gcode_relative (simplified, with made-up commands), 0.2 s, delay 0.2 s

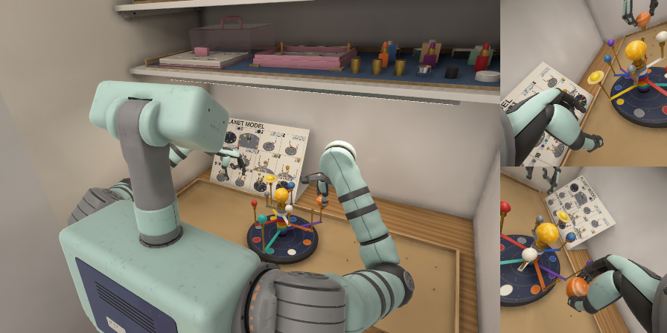R 509 -92 212, 0 -1 -100, 87 49 -1, 29, tips 13 18 104, 20 61 105, 5 60 105. L 531 236 196, -9 -15 -99, -87 50 0, 32, tips 13 -9 105, 13 -69 105, 5 -36 63. Base. Camera -220 -345 737, 72 50 -48, 54 -84 -6

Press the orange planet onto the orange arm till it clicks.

T1 G91 G1 X-0.6 Y5.0 Z-4.0 A0.0 B0.0 C0.0 S14.6
